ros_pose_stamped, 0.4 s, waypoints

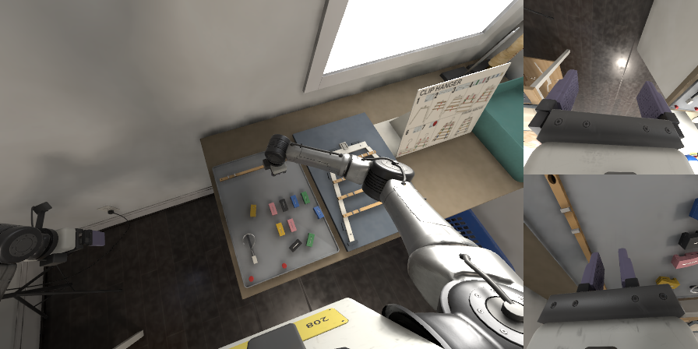R 495 -164 60, 0 0 -100, -100 -2 0, 26. L 386 471 211, 0 0 -100, 0 -100 0, 94. Base. Head -18 69. Camera 213 -17 800, 35 -11 -93, -31 -95 0
right_pose: {position: {x: 0.4950, y: -0.1643, z: 0.0597}, orientation: {x: -0.713, y: 0.701, z: 0.001, w: 0.000}}
right_gripper: {position: 0.0259}
left_pose: {position: {x: 0.3863, y: 0.4714, z: 0.2110}, orientation: {x: -1.000, y: 0.000, z: 0.000, w: 0.001}}
left_gripper: {position: 0.0940}
base: {forward: 0.0000, left: 0.0000, turn_left: 0.000}
head: {pan: -0.314, tilt: 1.198}

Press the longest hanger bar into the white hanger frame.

right_pose: {position: {x: 0.5396, y: -0.1029, z: 0.0520}, orientation: {x: -0.713, y: 0.701, z: -0.001, w: 0.002}}
left_pose: {position: {x: 0.3861, y: 0.4714, z: 0.2109}, orientation: {x: -1.000, y: 0.000, z: 0.000, w: 0.000}}
base: {forward: 0.0000, left: -0.0001, turn_left: 0.000}
